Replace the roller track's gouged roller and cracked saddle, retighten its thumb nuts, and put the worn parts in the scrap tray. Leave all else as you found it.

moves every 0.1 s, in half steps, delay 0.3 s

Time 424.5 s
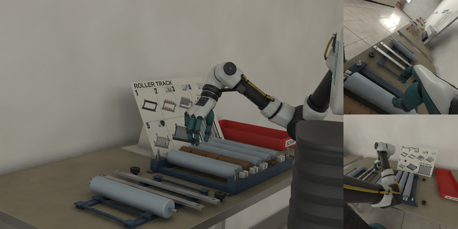C511 R531598658500600500439500421046t515516624i523577625m506577625r490540566l479539559e614581663

R529548532
R518542520
R509526510
hold
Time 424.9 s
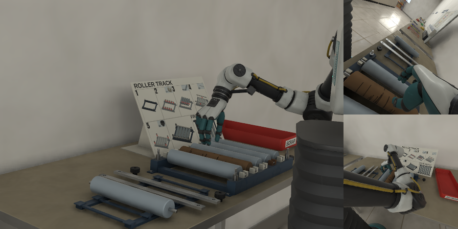C511 R540602670500600500439500421046t515516624i523577625m506577625r490540566l479539559e629570677

hold
hold
R499502498t500499500i500502500m500502500
R499508498
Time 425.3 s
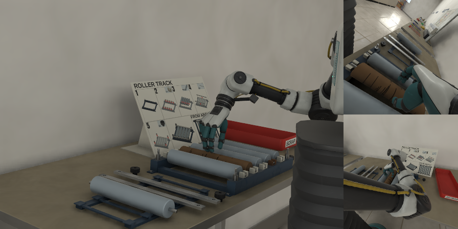C511 R543608673500600500438500421046t515516624i523577625m506577625r490540566l479539559e632570678

R501516498m500501500
R501522498t500499500
R499526498
R499526498
R499522498
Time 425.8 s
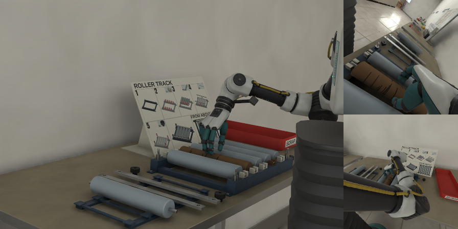C511 R543611673500600500439500421048t515515624i523579625m506579625r490540566l479539559e632571677

R499514498
hold
Rm500503500
hold
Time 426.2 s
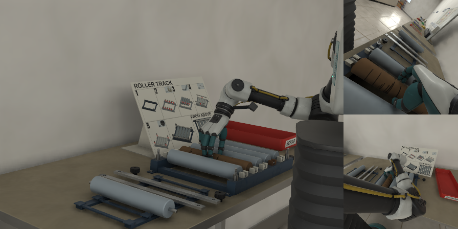C511 R543615673500600500439500421048t515515624i523579625m506577625r490540566l479539559e632573674

Rm500504501
Rm500505501
hold
Rm500506501
Rt500505500i500495500m500502501
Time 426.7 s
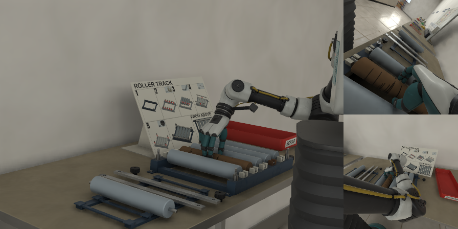C511 R543616673499600500438499421048t515515624i523579625m506576625r490540566l479539559e632573674

R499502496
Rt500505500m500501500
Rt500504500i500501500
Rt501512498i500495499m500495499r500500499
Rt502525494i499488498m500489498r500500497l500501498
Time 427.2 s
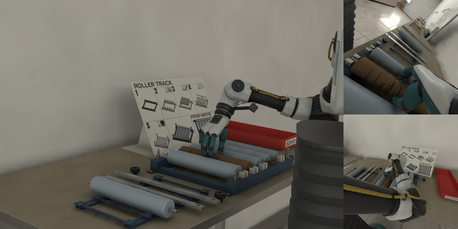C511 R543616673499600499438499421043t515518624i523576625m506576625r490540566l479539559e632573674

Rt503534488i498482496m500484495l501500497
Rt503533489r500500497l501501497
Rt503534488i499482496m499483495r500500497l501501498
Rr500500497l500500498
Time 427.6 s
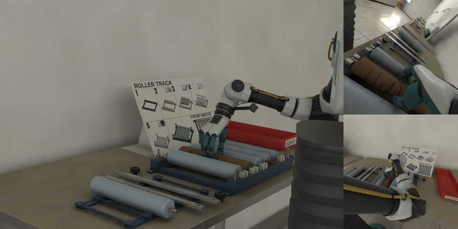C511 R543616673499600500439499421039t515520624i524575625m506575625r490540565l479539559e632573674

Rr500500497l500500498
hold
Rr500501497l500501498
hold
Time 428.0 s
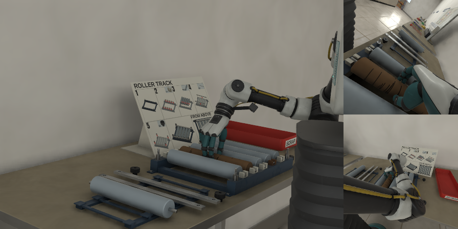C511 R543616673500600500438500421037t515521624i524574625m506574625r490540561l479540555e632574674

R501500498
R501496498r500501498l500501498
R501492498
R499486498
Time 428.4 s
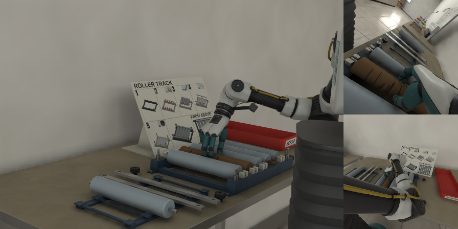C511 R543616673500600500438500421037t515521624i524574625m506574625r490541558l479541553e631574674

R499482498i498482496r499501499
R499480498
R501488498t503525492i498487497m500486496
R499492498t502511497i499494499m500494499r500501501l500500501
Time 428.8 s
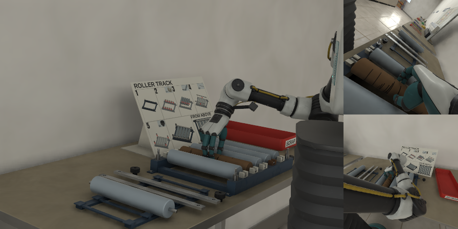C511 R543614673500600500438500421031t515525623i524571625m506572625r490542556l478542551e632573674

R499492498t499492505i500501501m501504502r500500501
R499490498t498485506i501504501m501507503r500500502l501499502
R499492498t499493504i501499501m500500502r500499503l501499502
Rt499494505i501501502m500500503r500498509l501498508
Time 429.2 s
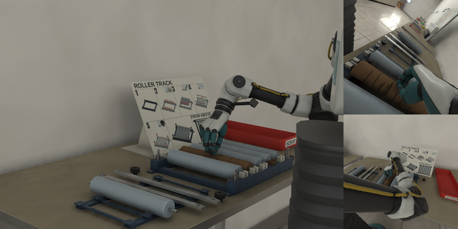C511 R543612673500600500438500421000t517549616i522560623m505558621r490543556l478542551e632572676

Rm500498502
Rt499499502i500498501m500497501l500499505
Rt500504500i500496500m500495500
Rt500505500i500495500m500495500
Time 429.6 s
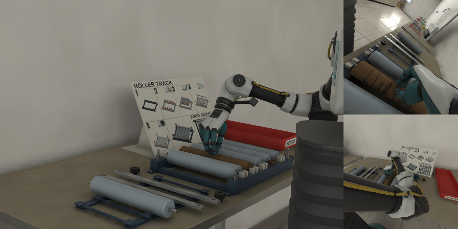C511 R543611673500600500439500421009t515538623i523561625m506562625r490540563l479539557e632571676

Rt500504500i500495500m500495500
Rt500496500i500503500m500505500
R501496498t500477499i500517500m500520499
R501494498t500474500i500521500m500525499
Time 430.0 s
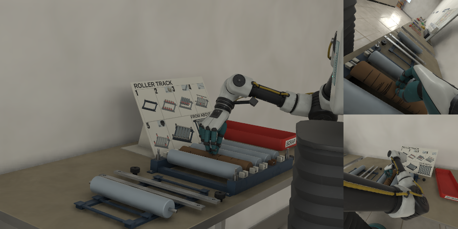C511 R543611673500600500439500421002t515540625i524558625m506557625r490540566l479539560e632571676

Rt500482500m500515500
hold
Rm500499501
Rm500499500
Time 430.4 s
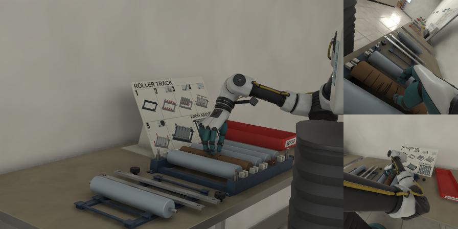C511 R543610673500600500439500421041t515519624i524574626m506577625r490540566l479539560e632571677

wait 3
R499500498
R499504498
R499510498
R499514498
R501516498
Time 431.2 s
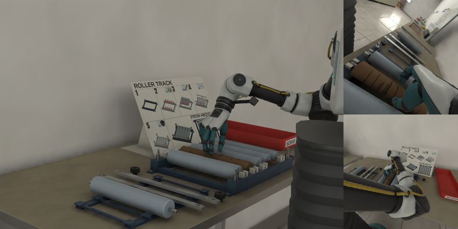C511 R543610673500600500439500421046t515516625i524578625m506577625r490540566l479539560e632571677

R501516498
R499514498
R499514496
R499514496
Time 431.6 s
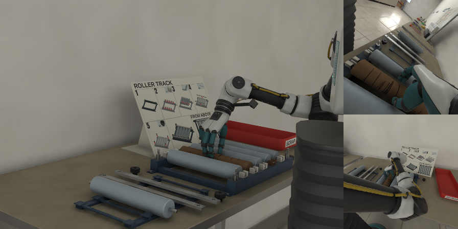C511 R543613673500600500439500421046t515516625i524578625m506577625r490540566l479539560e632572675

R499516496
R499516496
R499516498m500505502
R501516498
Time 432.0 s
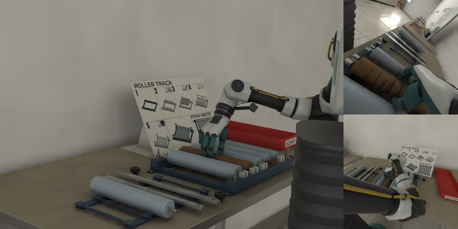C511 R543616673500600500438500421045t515516625i524578625m506575624r490540566l479539560e632574674

Rm500507503
hold
Rm501508502
Rt500502500
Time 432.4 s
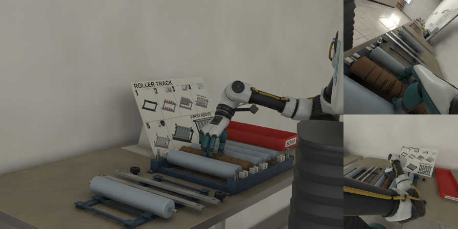C511 R543617673498600499439498421045t515515625i524578625m506573624r490540566l479539560e632574674

R499514496m501509502
Rm500509502
Rt500501500i500495500m500503501
Rm500501500
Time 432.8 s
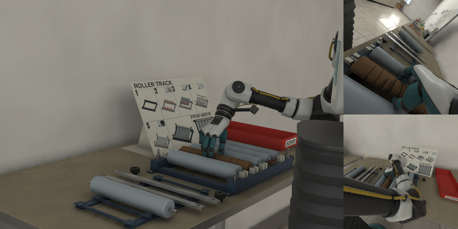C511 R543617673497600499438497421045t515516625i524578625m506574625r490540566l479539560e632573674

Ri500499500
Rt501517497i499494499m500495499r500500499l500500499
Rt502533491i499486497m499488496r500500497l501500497
Rt504544484i498480494m499482493
